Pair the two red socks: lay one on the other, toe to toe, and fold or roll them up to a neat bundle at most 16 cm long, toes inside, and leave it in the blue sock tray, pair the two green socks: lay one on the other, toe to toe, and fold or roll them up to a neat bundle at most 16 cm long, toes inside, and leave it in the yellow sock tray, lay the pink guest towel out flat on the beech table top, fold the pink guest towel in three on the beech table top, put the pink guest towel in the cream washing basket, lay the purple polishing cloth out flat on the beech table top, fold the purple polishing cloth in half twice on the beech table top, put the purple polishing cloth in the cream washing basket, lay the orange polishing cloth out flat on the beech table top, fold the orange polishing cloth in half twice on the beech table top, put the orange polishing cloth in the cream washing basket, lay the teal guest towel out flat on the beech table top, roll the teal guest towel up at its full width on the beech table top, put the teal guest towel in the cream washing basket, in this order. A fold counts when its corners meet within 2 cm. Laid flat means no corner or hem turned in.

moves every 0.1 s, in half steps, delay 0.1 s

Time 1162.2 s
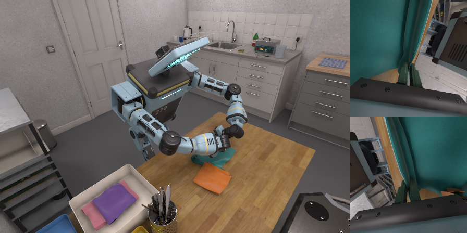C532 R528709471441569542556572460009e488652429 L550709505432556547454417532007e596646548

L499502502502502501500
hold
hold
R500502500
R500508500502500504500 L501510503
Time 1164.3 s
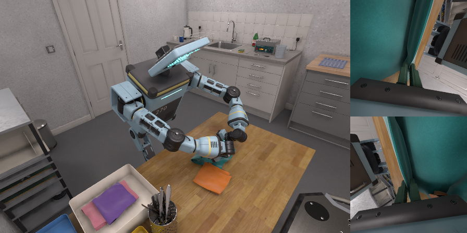C532 R532714468437564545552577463009e493655437 L555714502432556548454417532007e593649544

R508506493502498504500 L513508494499500497500
L509506496
hold
hold
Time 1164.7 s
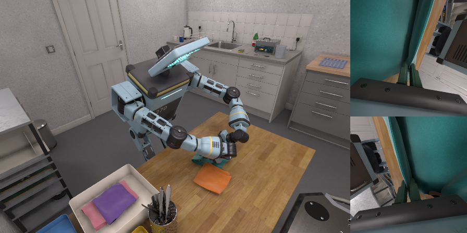C532 R534714467436562546550579464009e496655442 L557715500433557547453418532007e593649543

L499502502
hold
R502504497497500498500 L505506499498502499500
R506506494496500495500 L510508494
R507506492495500493500 L511508493498500496500
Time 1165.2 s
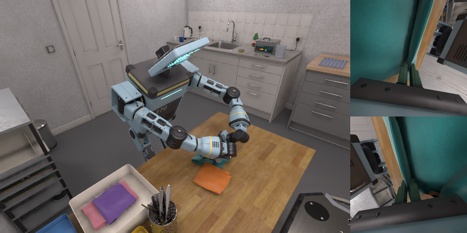C532 R534715466437563545551577463009e496655442 L558716500433558547453418534007e593650543

R505506491495500493500 L511510493499500495500
R504504493495500493500 L508508493499500495500
R503504495494500494500 L506508497498500496500
R502504497
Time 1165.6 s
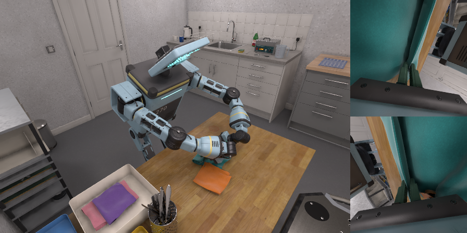C532 R535716465440568543555573460009e495654440 L559717498435560546450420534007e592650541

R501502498
hold
hold
R501500498493500489503 L502500501493502489503
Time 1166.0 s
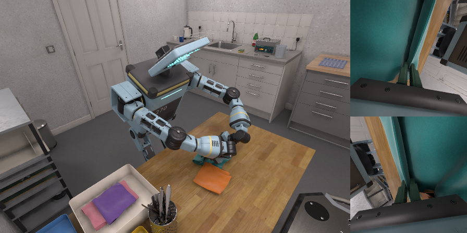C532 R535716465441569542556573460009e495654439 L560717498435561546450421535007e592650542

R504500498484500479506 L503500499483502477507e521470524
R502500497482500476500e472480445 L504500498479500469500
R503500499481500473503 L504502498479500469504
R504498498481500473500 L506500497479500469500
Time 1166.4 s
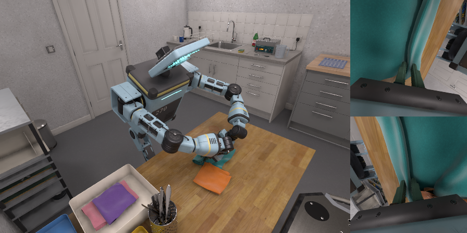C532 R536716465451580534565559453018e491652432 L560717498447576538438435544018e595645546

R504500498481500473503 L505502499479500469505
R504498498481500473500 L504500498478500471500
R504498498483500474500 L504498498478500471504e510472522
R504500498483500474500 L504498498479500472500
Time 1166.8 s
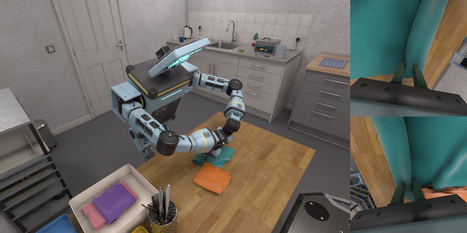C532 R536716464469593521575537446021e485648423 L562717497466591524426458552027e598639552

R504500498483500474503 L505500496481500473503
R503498499483500477500 L505500496483500477500
R501498498486500480500e491482488 L504498498488500481500
R500498500 L501498498493500489500
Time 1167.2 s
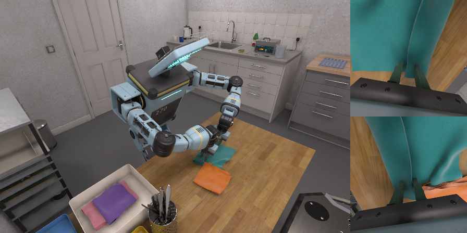C532 R537716464485598511580518443024e481645419 L562717497482598513420478556030e600635555

hold
R500502500500500500500
hold
hold
R503494499496500495504 L500494500496500495505
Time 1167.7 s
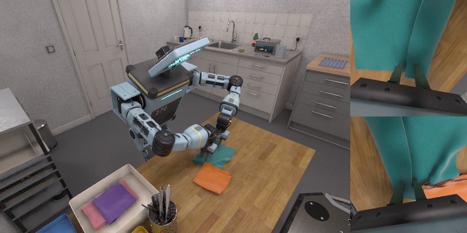C532 R537715464490599507581512442024e481643418 L563717496487599510419484557030e600634556

R504486498493500492506 L501488498493500492500
R503480499494500490500 L502482501493500489500
R500478500493500492500 L498480503493500489500
R497476501495500493500 L491480508491500488500
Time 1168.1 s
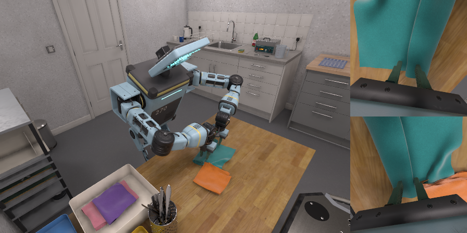C532 R538713464495600504581506442030e480641417 L563715496492600506419490557035e600633557

R494474503495500493500 L484480512491500488503
R493472505 L477482517493500489500
R494474506 L476488518493500492500
R496484502 L483494513494500494500
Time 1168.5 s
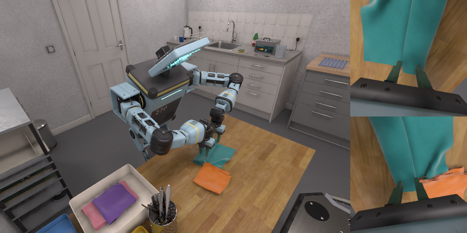C532 R536707464500600500581500442030e479638415 L560710499501600500418501558038e601631559

R499494502
hold
hold
R496500495 L502498492500490507503e502494501
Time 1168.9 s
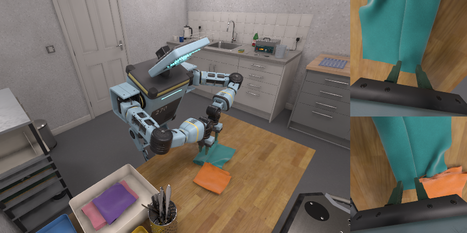C532 R536705465500600500581500442030e479637415 L558710500504600497418505558038e601631559

R493498492500500500503 L502494485500480516500
R493498489 L502492480500476521496
R492498486500500500496 L501492478499476522500
R490502485 L501494478500476521500
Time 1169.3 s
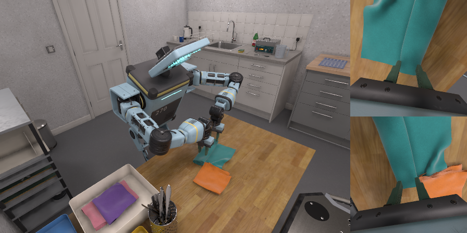C532 R535705463500600500581500442033e478637414 L558709498495600497412497548037e601630561

R489502482e487492490 L502494476498474520497
R488500481 L501492470498476520500
R488500481 L499494469497476521500
R488502481 L498496467497476521500
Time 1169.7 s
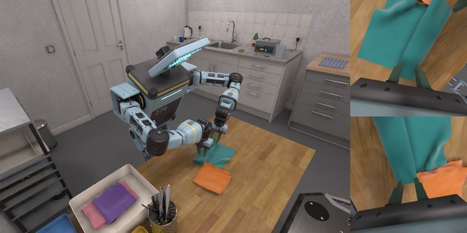C532 R533705460500600500581500442029e475636411 L558707492481598494406484531034e601632562

R487500479 L499498465498476520500
R487500479500500500503 L499498462498476520500
R487500479 L497500461500474521497
R485502478500500500497 L495502460500476521507
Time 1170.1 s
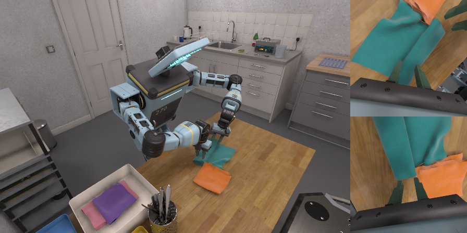C532 R530705455500600500581500442031e471636409 L558707485468594487406469514034e601635562

R486500476 L493504461497476521500
R486502476 L493504461497476521500e496514491
R488502477 L493504461498476520500
R485502478 L490506462498476520500
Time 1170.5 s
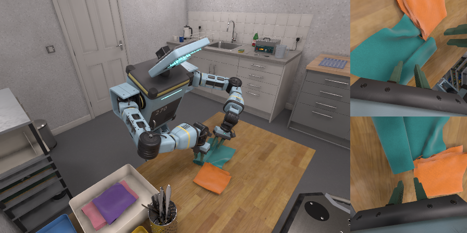C532 R527705450500600500581500442028e466635406 L556707476456587480411455498031e600639559

R485502478 L486508464498474520497
R487502479 L488508465498474520507
R487502479500500500503 L489510468498476520500
R489504480 L488510470497476521500
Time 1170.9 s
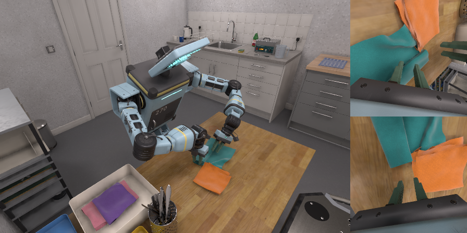C532 R524706445500600500581500442028e461635404 L554709468449580470420442483028e598643557

R490504481499500502496 L486508471497476521500
R492502482 L484508475498476520500
R491500483 L488508477498476520497
R491502483 L489508480498474520500
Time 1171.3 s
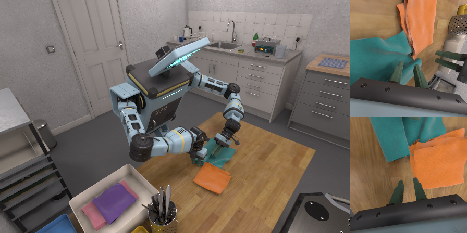C532 R522706442499600500581501442026e458635403 L551710463444572460432432472028e597649557

R493502484 L488508481500474521500
R496502486e491492495 L487508486498476520500e495518509
R497500489500500500503 L489506487498478520500
R497500494 L492504493499486513500
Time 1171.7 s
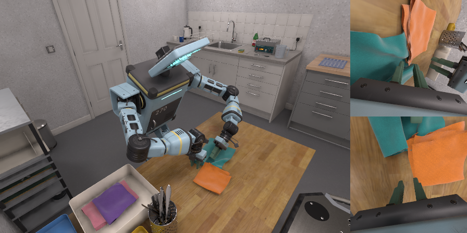C532 R521707438499600500581501442026e455634402 L548712458442562448451422461025e595654559

R499500497500500500496 L498500496498494503503
L500500500
L502500501500500500500
L500500500500502500496
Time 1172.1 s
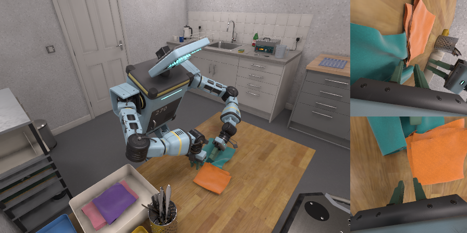C532 R520707437499600500581501442025e455634401 L547713457442559443459419458028e595656560

hold
L500500500500500500500
L500500500
hold
hold
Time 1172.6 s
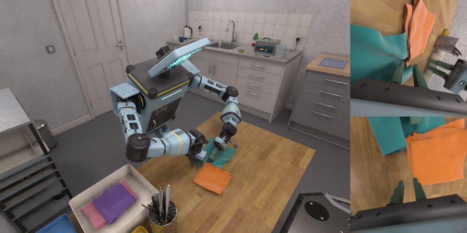C532 R520707437499600500581501442025e455634401 L547713457442559443459419458024e595656560

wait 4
L496500500
L492502498500500500503
L490504497
L490506497500500500496
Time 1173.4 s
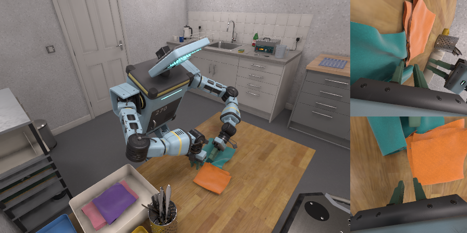C532 R520707437499600500581501442025e455634401 L546713457442559443459419458025e595656559

L490506497500500500496
L490504497500500500496
L492504498
L495504497
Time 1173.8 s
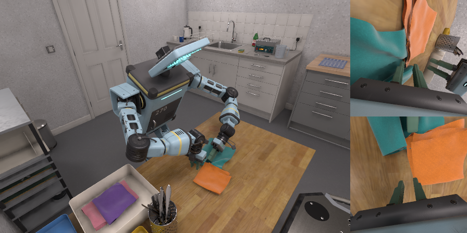C532 R520707437499600500581501442025e455634401 L544714456442559443459419458020e594657558

L497502498
hold
hold
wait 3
L502498497
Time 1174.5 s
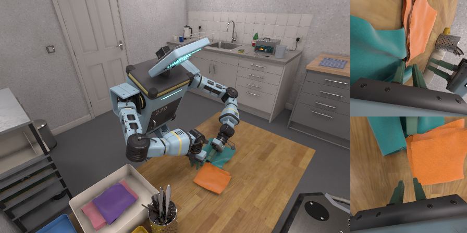C532 R520707437499600500581501442025e455634401 L543714456442559443459419458020e594657557

L504498493
L503496490
L502496492
L503496490
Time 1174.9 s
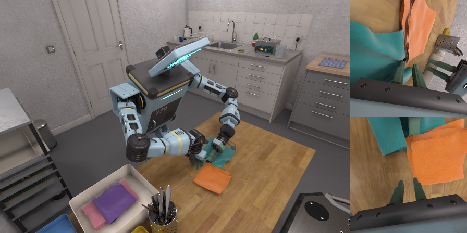C532 R520707437499600500581501442025e455634401 L544714454442559444458419458020e594657556

L502500489
L500500488
L499500490
hold
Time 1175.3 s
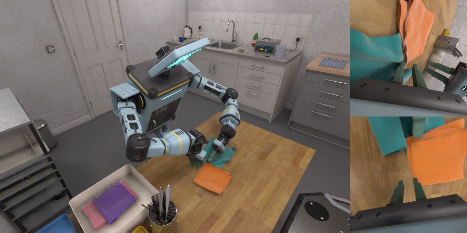C532 R520707437499600500581501442025e455634401 L544713452442559443459419458020e593657555

hold
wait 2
L500498500
L500496500
L500496500
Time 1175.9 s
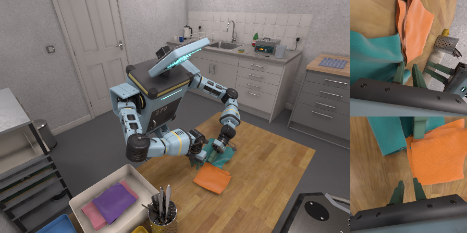C532 R520707437499600500581501442025e455634401 L544713452442559443459419458020e593657554

L498498499
L498500496
L496502495
hold
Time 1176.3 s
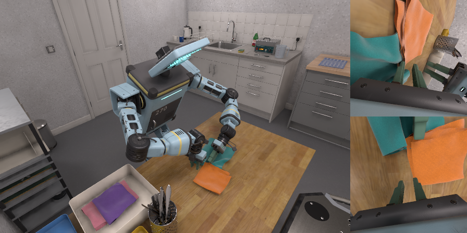C532 R520707437499600500581501442025e455634401 L543713451442559443459419458020e593657554

L497500498
hold
hold
hold
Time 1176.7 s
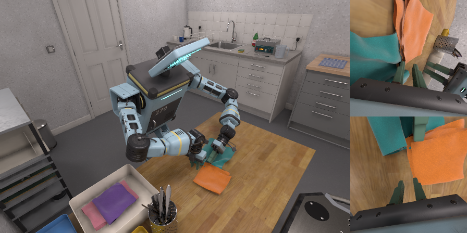C532 R520707437499600500581501442025e455634401 L543713451442559444459419458020e593657553

L504502498
L506502494
L504504493
L501502494
L499502495
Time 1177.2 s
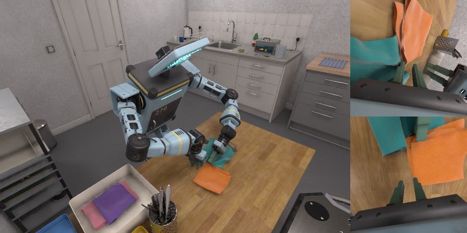C532 R520707437499600500581501442025e455634401 L544713450442559443458419458020e593657552

hold
L497502498
hold
L497500498
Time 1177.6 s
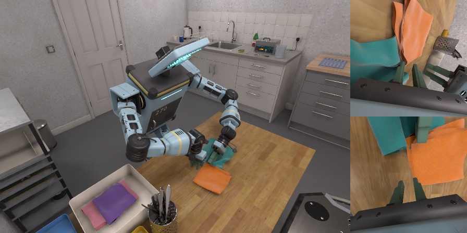C532 R520707437499600500581501442025e455634401 L543714449442559443459419458020e592658552

L499500497
hold
hold
hold
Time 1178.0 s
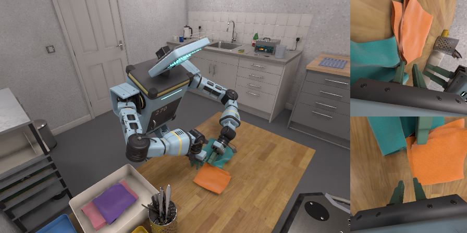C532 R520707437499600500581501442025e455634401 L543714449442559443459419458020e592658551

R495498497 L497502501508500493500e508470482
R491498492 L496502500516500484500
R486498488 L497500498518500480500
R485498487 L497502498518500480500
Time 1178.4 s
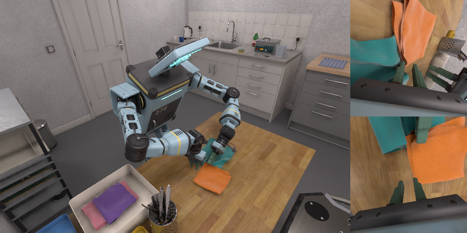C532 R519706436499600500581501442025e454634401 L542714449447567448453426453020e594652547

R482496487 L499502497521500480500
R480494486 L499502497521500480504
R478496483 L498502499518500480500
R478496483 L498502499518500480497
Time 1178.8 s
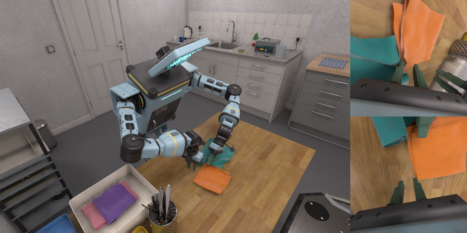C532 R515706433499600500581501442025e449633400 L542715448457581459443441443024e593642538

R478494483 L500502500518500480500
R476494482 L501502498520500481500
R476496482 L499502497520500481500
R478496483 L497502498519502479500e475468451
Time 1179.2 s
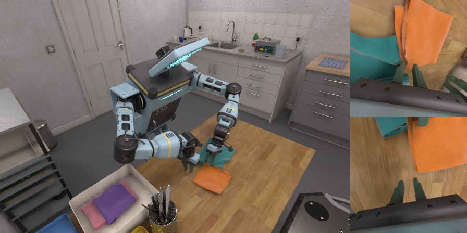C532 R510705429499600500581501442025e443632398 L542715448469591471436458436021e591636530

R478496483 L498502499519502479500
R478496483 L500502500520500481500
R481496485 L499502502520500481504
R484498488 L498502499518500480500
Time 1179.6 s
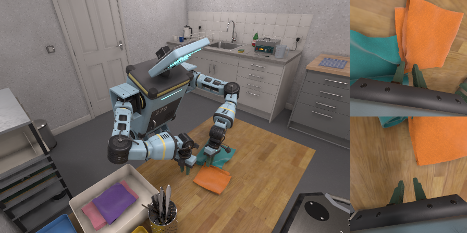C532 R505704425499600500581501442025e437632397 L542716448483597484431477431021e585631520

R487500490 L498504499518500480500
R489500491 L497504501517500482500
R494500494 L498500499511500488500
Re498492499 L500500500
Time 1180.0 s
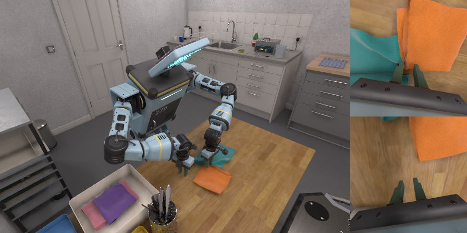C532 R503703423499600500581501442025e433631397 L542716448496600497429495430025e578629511

L502500501500500500503
L502500501500500500500
L500500500500500500496
hold
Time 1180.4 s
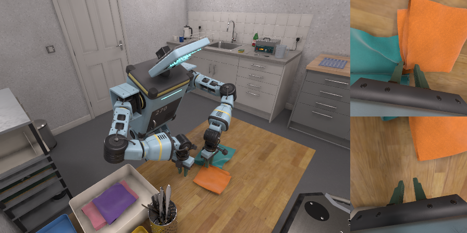C532 R503703423499600500581501442025e433630397 L542716448497600498429497430027e577628510

hold
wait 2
L498500499500500500497
L497502498
L498502496500500500497
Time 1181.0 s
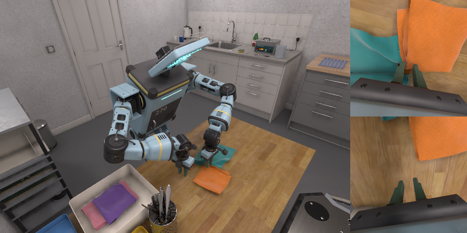C532 R503703423499600500581501442025e433630397 L542716448497600498429496430021e577628510

hold
L498500499500500500497
hold
L498502499500500500497
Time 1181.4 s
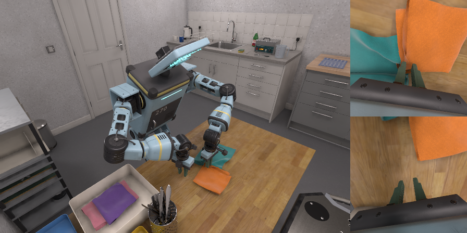C532 R503704423499600500581501442025e433630397 L541716447497600498429496430015e576629510

L499502497
L499502497500500500497
hold
L499500502500500500497
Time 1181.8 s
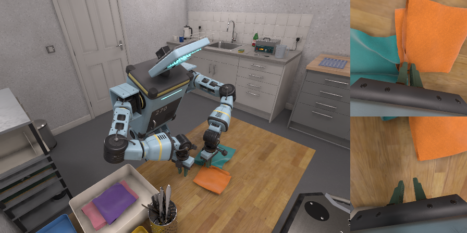C532 R503704423499600500581501442025e433630397 L541717447497600498429497430008e576629509

hold
L500500500500500500505
L500500500500500500497
hold
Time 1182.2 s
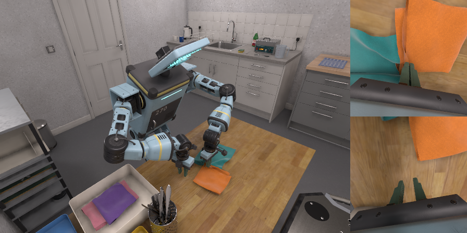C532 R503703423499600500581501442025e433630397 L541717447497600498429497430002e576629510

L500500500
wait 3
L500502500
L499504502
L495504504
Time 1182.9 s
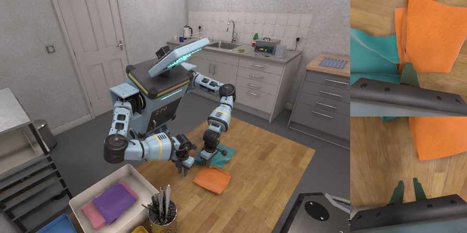C532 R503703423499600500581501442025e433630397 L541717447497600498429497430000e576629510

L493502508e498492499
L493500508
L494500506
L494504506
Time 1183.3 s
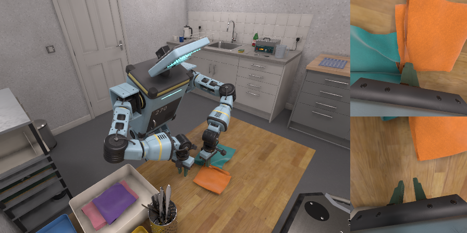C532 R503703423499600500581500442025e433630397 L540717448497600498429496430000e576628509

L494502506
R500498500
hold
hold
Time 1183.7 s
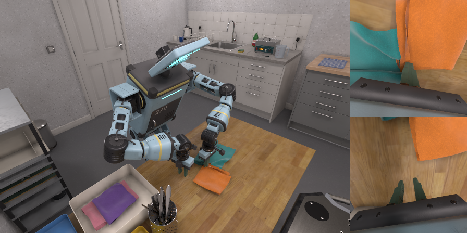C532 R503703423499600500581501442025e433630397 L539718450497600498429497430000e576628510

hold
L506500497499500502514
L512500495498500503512
L512500495495500504500
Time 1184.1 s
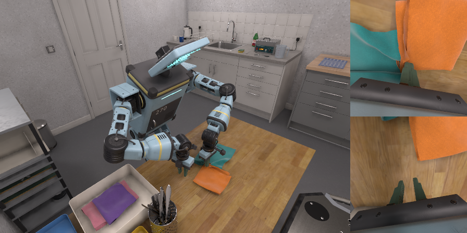C532 R502703423499600500581501442025e433630397 L540718449496600497429496430006e576628510

L510500494494500506506
L509500496493500508500
L507500500493500508505
L503502502494500506500
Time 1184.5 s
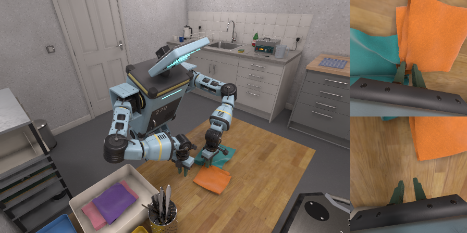C532 R503703423499600500581501442025e433630397 L542718448492599493430489430022e579629513

L502504501494500506500
L502506501494500506500
L502508501495500504500
hold
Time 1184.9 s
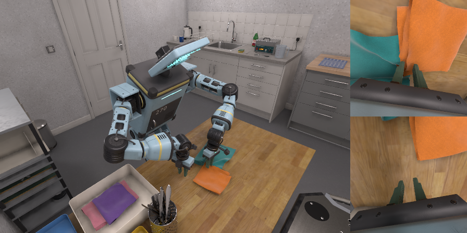C532 R503703423499600500581501442025e433630397 L542719448488599489430483431023e582631516

L500502500500500500505
hold
hold
L502500501500500500497
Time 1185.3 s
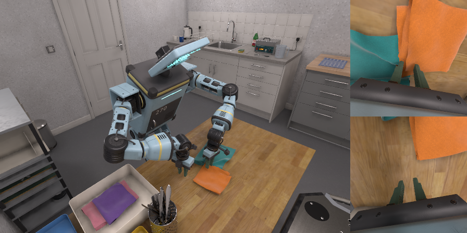C532 R502703423499600500581501442025e433630397 L542719448487599489430483431027e582631516

hold
hold
hold
L501492498500490500500
L506482497500482500503
